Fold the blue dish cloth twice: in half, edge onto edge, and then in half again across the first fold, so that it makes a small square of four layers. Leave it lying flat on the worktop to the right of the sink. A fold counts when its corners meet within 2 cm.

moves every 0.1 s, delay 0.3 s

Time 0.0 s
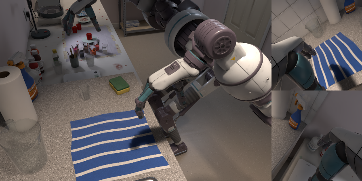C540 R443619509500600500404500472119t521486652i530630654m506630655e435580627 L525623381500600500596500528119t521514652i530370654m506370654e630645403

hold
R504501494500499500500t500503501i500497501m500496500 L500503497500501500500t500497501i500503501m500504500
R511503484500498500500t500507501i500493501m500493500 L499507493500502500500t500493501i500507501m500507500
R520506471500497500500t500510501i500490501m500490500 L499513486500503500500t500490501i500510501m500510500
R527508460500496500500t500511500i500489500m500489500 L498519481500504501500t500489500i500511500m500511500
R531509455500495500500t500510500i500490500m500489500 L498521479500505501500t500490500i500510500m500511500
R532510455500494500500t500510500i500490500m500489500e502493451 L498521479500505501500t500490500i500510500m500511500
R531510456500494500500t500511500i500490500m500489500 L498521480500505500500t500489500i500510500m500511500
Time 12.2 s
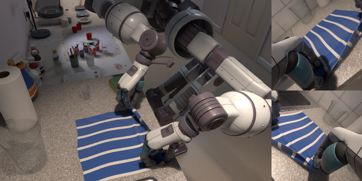C540 R502654419499600499420499440000t520555650i526567654m506565653e459589532 L524666364500600500599500512029t521470653i530419654m506422655e641656412

Lt501493500i500504500m500505500
L499506499t500493500m500505500
Lt500492500i500504501m500505500
Lt500492499i500504500m500505499
Lt501490499i500505500m500506500
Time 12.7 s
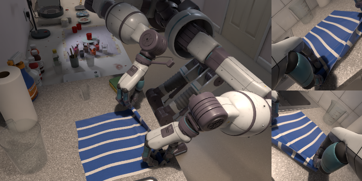C540 R502654419499600499420499440000t520555650i526567654m506565653e459589532 L524666364500600500599500512019t521466654i530425654m506429655e641655412

Lt501490499i500506500m500505500
Li500505500m500505500
Lt501492500i500506500
Lt500493500i500506500
Lt500492499i500506499
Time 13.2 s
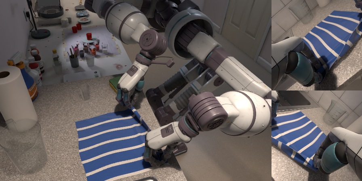C540 R502654419499600499420499440000t520555650i526567654m506565653e459589532 L524666364500600500599500512004t521459654i530431655m506437655e641655412

Li500504499m500503499
Lt502479493i499512495m501507496
Lt504468487i499519492m501511494
Lt505462483i499523489m501513493
Lt505463484
Lm502511494
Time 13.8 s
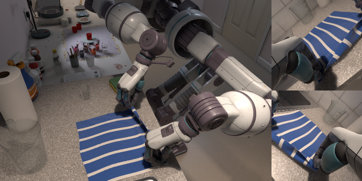C540 R502654419499600499420499440000t520555650i526567654m506565653e459589532 L524666364500600500599500512000t521455654i529437655m506438655e641656412

hold
hold
hold
hold
L500506499
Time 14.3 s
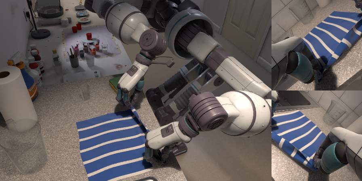C540 R502654419499600499420499440000t520555650i526567654m506565653e459589532 L524666364500600500599500512000t521454654i529437655m505440654e641656412

hold
hold
hold
hold
L499505499
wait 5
L500499499
L499493499
L496486498
L493480496
L487476494
L483477492
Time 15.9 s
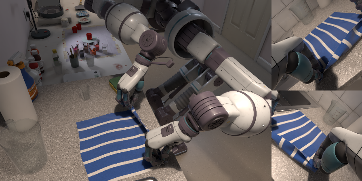C540 R502655418500600499420499440000t520555650i526567654m506565653e459589532 L524665364499600500599501512000t521454654i529437655m505440655e641656412

L487485495e489487490
L496495498
hold
hold
hold
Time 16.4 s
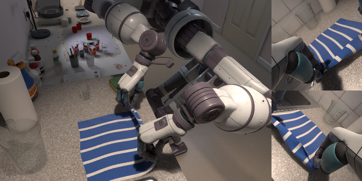C540 R501655418500600499420499440000t520555650i526567654m506565653e459589531 L518655361499600500599501512000t521454654i529437655m505440655e634650406

hold
hold
R499488499 L499488500
R498475499 L497475499
R496462499 L496462499
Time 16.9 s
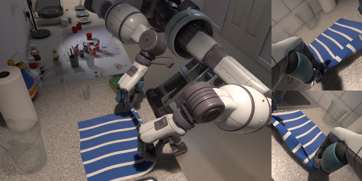C540 R501655418500600499420499440000t520555650i526567654m506565653e459589532 L518655361499600500599501512000t521454654i529437655m505440655e634650406

R495454499e511465508 L495454499
R495449499e513460510 L494450499
R496448499e513465509 L495448499
R495449499e516463510 L495449499
R494449498e517465510 L494450499
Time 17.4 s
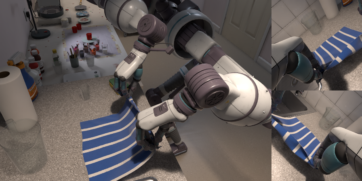C540 R499638418499600499420499440000t520555650i526567654m506565653e461581534 L516638360499600500599501512000t521454654i529437655m505440655e629646402

R494448498 L493449499
R492452498e513478506 L491452498500500500500
R479468495e507485506 L478468494
R465487491 L465487491
R456507487 L456507488
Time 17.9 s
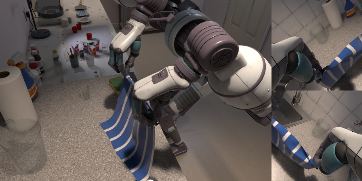C540 R497611417499600500420499440000t520555650i526567654m506565653e469563538 L513611360499600500599501512000t521454654i529437655m505440655e616634394

R454519486 L454520486
R456525487 L456526486
R458526488 L458526488
R459527489 L459527489
R459529489 L458529489
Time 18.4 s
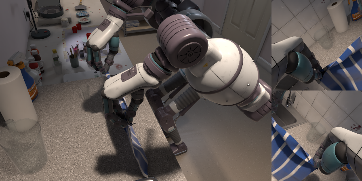C540 R478610411500600500420500440000t520555650i526567654m506565653e468564539 L494610354500600500599500512000t521454654i529437655m505440655e603623390

R460533489 L460534488
R463537489 L463537489
R466538490 L467539490
R468537491e490529494 L468537491
R473532493e489532495 L473532492
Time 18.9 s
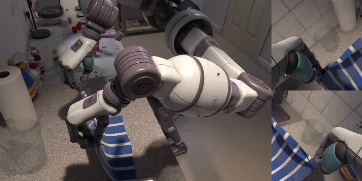C540 R457625405500600500420500440000t520555650i526567654m506565653e462575537 L473625348500600500599500512000t521454654i529437655m505440655e593618388

R481526495e491526497 L481525494e490503499
R499516500e494512501 L499517500
R518509505 L518511505
R532509509 L532509508
R537514511 L537514510
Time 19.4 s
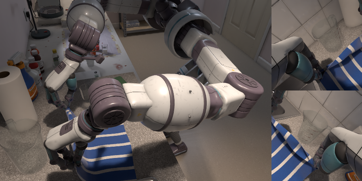C540 R443641401500600500420500440000t520555650i526567654m506565653e457590533 L460641344500600500599500511000t521454654i529437655m505440655e585617387

R534521509 L534521509
R528524507 L529525507
R520522505 L521523505
R514517504e496513499 L514517504
R507510502e497512498 L506509503
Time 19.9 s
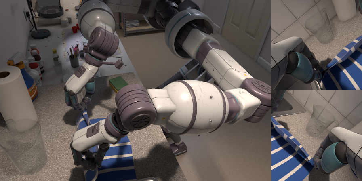C540 R459649406499600499420499440000t520555650i526567654m506565653e455590536 L475649348499600499599501512000t521454654i529437655m505440655e600624389

Re498507500
R499500500 L499500500
hold
hold
R500500500 L500500500
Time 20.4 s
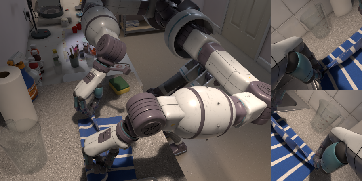C540 R464655407499600499420499440000t520555650i526567654m506565653e454594536 L480655350499600500599501512000t521454654i529437655m505440655e608629392

hold
hold
hold
hold
R509502501 L504502500
R517505501 L508503499
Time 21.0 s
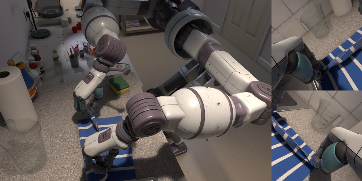C540 R464655407499600499420499440000t520555650i526567654m506565653e454594536 L480655350499600500599501512000t521454654i529437655m505440655e607629391

R525507502 L512504499
R528508502 L514505499
R529509503 L516507499
R527510503 L516509499e515504505
R521513503 L511515499
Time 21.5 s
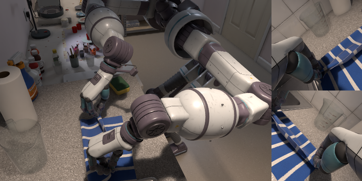C540 R471657408499600499420499440000t520555650i526567654m506565653e455594535 L484656350499600500599501511000t521454654i529437655m505440655e610630392

R514516502e499515495 L505520499
R506516501e496522496 L500518499
R501513500e495522498 L498514499
R499506500 L498508500
R500502500
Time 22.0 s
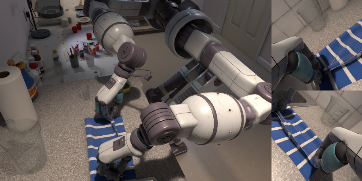C540 R483663410499600499420499440000t520555650i526567654m506565653e456596532 L489663349499600500599501512000t521454654i529437655m505440655e616632394

hold
hold
hold
hold
hold
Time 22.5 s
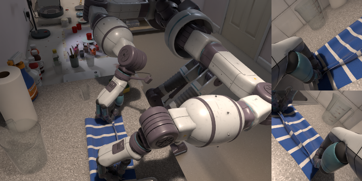C540 R482666409499600499420499440000t520555650i526567654m506565653e455602531 L489666349499600500599501511000t521454654i529437655m506441654e616632395

R500500500t505520491i503480492m500494497 Lt504465485i499521490m501508495
Rt503504497i503494496m500506500 L500500500t503483493i500504497m500495499
R500499500t502479503i503517501m500519502 L501499500t501512499i500480500m500479501
R501499500t502469504i501534502m500525502 Lt501526499i500465501m500466501
R503498501t502470504i501528501 L503498500t501533500i499472500m501471501
R505499501t500478501i501517499m500517500 L504498501t500522500i500481499m501484499
R506498501i500504499 L506498501t499508500i499494499m500492499
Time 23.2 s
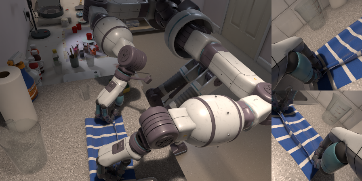C540 R482666409500600499420499440000t520553649i529568653m506571653e455602531 L489666349499600500599501511000t521452652i530433654m505434654e616633395

R508498502 L508498501i500497500
R510498502 L510498502
R511498502 L511498503
R512496502 L512497503
R513494503 L514495502
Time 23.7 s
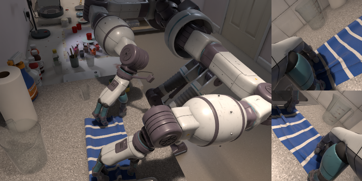C540 R485665410500600499420499440058t522519653i530597655m506597654e456601531 L491665350499600500599501512058t521482653i530403654m506404654e618633395

R514491503 L514491503
R513488503 L513487503
R510483502 L510483502
R507481501 L507481501
R504486500 L503486501
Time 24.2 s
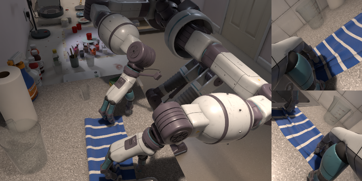C540 R491662411499600499420499440059t522519653i530597655m506598654e457599530 L498663351499600500599501512059t521482653i530402655m506403654e623636398

hold
hold
hold
hold
hold
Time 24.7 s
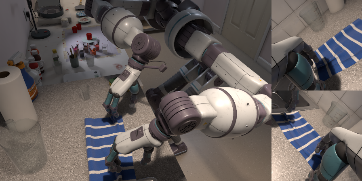C540 R495655412499600499420499440059t522519653i530597655m506598654e459595530 L501655352499600500599501512059t521482653i530402655m506403654e624637398

Re498510498
Re496517498
Re496522497
R500501500t500502500i500499500e496521497 Lt500498500i500501500e501498500
R499502499500502500500t500506500i500495500m500496500e499513497 L498500500t500495500i500504500m500504500
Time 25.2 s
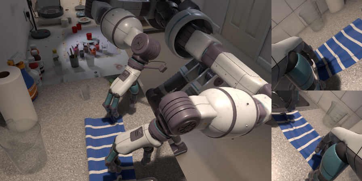C540 R495655412499600499420499440059t522519653i530597655m506598654e458596530 L501656352499600500599501512059t521482653i530402655m506403654e624637398

R496500498499505500500t500509500i500492500m500493500e502497499 L495499500t500491500i500508500m500507500
R492503498499507500500t500511500i500490500m500490500e504489499 L492502500t500489500i500510500m500510500
R489503497498509500500t500511500i500489500m500489500e506482499 L489504498t500489500i500511500m500511500
R487503495498511500500t500510500i500489500m500489500e507486497 L486505498t500490500i500507500m500511500
R487504495498512500500t500508500i500494500m500494500e506494496 L486505499t500496499i500504499m500501500
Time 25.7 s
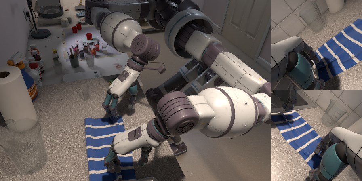C540 R493656412500600498417499444047t522525653i530592655m506593654e457603528 L500656352499600500599501512048t521476653i530408655m506407654e623635398

R488505497498511499500t500502500i500495500m500495500e503502496 L487505499t500502500i500501500m501500500
R489506498498509499500t500502500m500497500e501505497 L490506499t500501500i500503500m500502500
R491506498498506500500t500502499i500495499m500498500e502497499 L491506499t500498500i500501500m500502500
R492507498t500499500i500499500e504486501 L493508500t502484496i500509497m500505498
R493507498t499500500i500499500e501498499 L494508499t500499500i500501500m500501500
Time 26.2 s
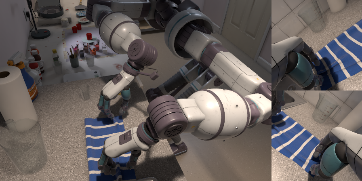C540 R487658409501600495408499461024t522536653i529580655m506581654e460599527 L493658351499600500599501512031t521467653i530417654m506416654e619633396

R495507498t500504499i500498499m500498499e494527497 L494508499t500499500
R495510499t500499500i500501500m499500500e492536498 L494509499t500495499i500504500m500503500
R494511498t500500501e496522498 L494509499t500502501i500499501m500500501
R496508498t500499501m500500501e499508499 L495507499t500497500i500503500m500502500
R498507499 L497507499t499506502i500496501m500499501
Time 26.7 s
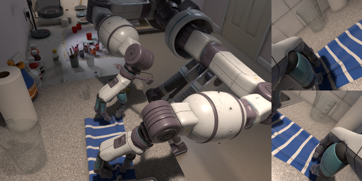C540 R484662408500600494407498464018t522539653i529576654m506578654e460601526 L490662351499600500599501511022t522462652i530420654m506419654e617632395

R498506500 L498506499i500498500m500499500
R497506500 L497505499
R498505500 L498504500
R499504500501500500500m500501500 L500503500
R499505500t499500500
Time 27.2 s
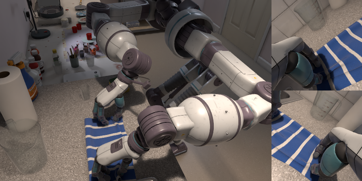C540 R482666408500600494407498464020t522538653i530578655m506578655e458608526 L487666350499600500599501512022t521463653i530420655m506420655e616631394

Lt501501500
hold
L499503499t501502500
Rt498499500m500502501 Lt501502500i500499500
R500504500t498495500i500504500m500506501 L501503500t501506500i500496500m500496500
R501504500t498490500i500507500m500511501 L502503500t501511500i500492500m500492500
R503504501t498485499i500510500m499515500 L503503500t502516500i500490500m500489500
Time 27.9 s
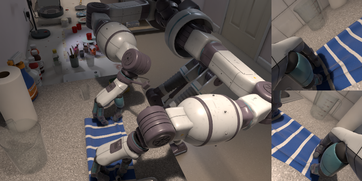C540 R481666408500600494407498464020t522538653i530578655m506578654e458608526 L487666350499600500599501511024t521464653i530420654m506420654e615631394

R504504501t499484499m499515500 L504503499t501520500i500487500m500488500
R504503501t500486500i500505500m499512501 L505503499t501522500i500486500m500488500
R504503501t500489500i500503500m500508501 L505503499t500519500i500487500m500489500
R504503501t501493501m500508501 L504503500t500515500i500491500m500491500
R504503501t501503501i500497500m500501501 L504503500t499509500m500494500
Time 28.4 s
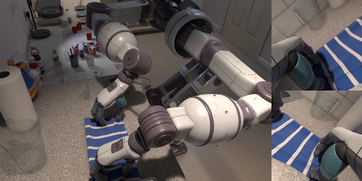C540 R482666408500600494407498464043t520526652i530588655m505591653e458608526 L488666351499600500599501511050t523478652i530407654m506407654e616632395

Rt502512500i500492499m500497500 L505503499t499499500i500501500m500499500
R502503500t502521497i500487497m500492499 L505503499t499484500i500509500m500506500
Rt502524495i500486496m500492498 L504503499t500471498i500517499m500511499
Rt501514497i500491498m500494499 L504503500t501465495i500521497m500512498
Rt500502500i500498500m500497500 L503503500t501475495i500516497m500510498
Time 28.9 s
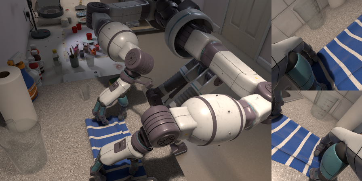C540 R484666409500600494407498464039t522530652i530584654m506593654e459608526 L490667351499600500599501512072t523490653i530398654m506398654e618632395

Rt499493503i500503502m500499502 L502502500t500490499i500508499m500508500
Rt499492503i500504502 Lt499503502i500501501
Rt499493503 Lt499508503i500498501m500503501
Rm500499501 Lt499507502i500499501m500503501
Rt500497501i500501501 Lt499506502i500499501
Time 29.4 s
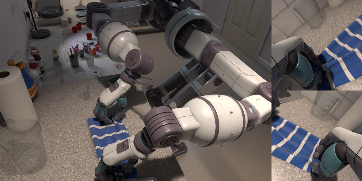C540 R484666409500600494407498464018t522543651i530576652m506586653e459608526 L492667351499600500599501511019t523457649i530420652m506414653e619633396

Lt499505502i500499501
hold
Lm500501501
Rt500497501 L501503499
Lm500501500
hold
R500502499t499497500i500501500 L500501499t500503501
R500496499t499493501i500505501m500503501 L500496499t500506501i500496501m500496500
R500489499t500487501i500512501m500507501 L500489499t500511501i500491501m500491501
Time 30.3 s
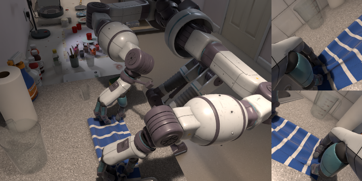C540 R484666409500600494407498464023t522538653i530578654m506585654e459608526 L492666351499600500599501511026t522464652i530418654m506418654e619633396

R501482500t500486500i500515500m500509500 L500482500t500511500i500489500m500488500
R501477501 L501477501t500509500i500492500m500491500
R502476501m500503500e504479502 L502476501
R502479501t500498500e506472502 L502479501t500502500
R503484500e505479502 L503485501
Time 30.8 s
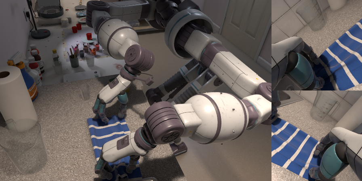C540 R484661409500600495407498464046t521525653i530591655m506592654e459606526 L492661351499600500599501512046t522475653i530409654m506409655e619633396

R502488500 L502489501
hold
R500498499 L500499499
hold
hold
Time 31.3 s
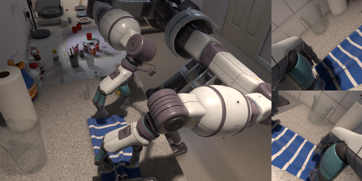C540 R485652409500600495407498464052t521522653i530594654m506594655e461596527 L493653351499600500599501512052t521478653i530406655m506406654e617633395

L505502502500499499500t500497500i500502500m500502500
L511505504500498498500t500493500i500506500m500506500
L518508506501497497500t500490500i500509500m500509500
L521509506501497497500t500489500i500511500m500511500
L523510506500496497500t500497500i500502500m500501500e517505508
